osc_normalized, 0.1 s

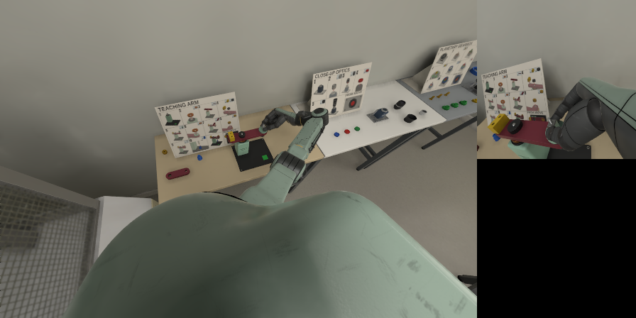R 481 -474 181, 22 79 -58, 96 -28 -2, 2, tips 21 41 148, 22 69 150, 8 54 76, -13 52 67. Base. Head -34 60. Camera 85 -38 830, 41 -28 -87, -56 -83 0

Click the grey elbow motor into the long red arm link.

[0.000, 0.000, 0.000, 0.000, 0.000, 0.000, 0.99, 0.000, 0.000, 0.000, 0.000, 0.000, 0.000, 0.000, 0.000, 0.000, 0.000, 0.000, 0.000, 0.000, 0.000, 0.000, 0.000, 0.000]
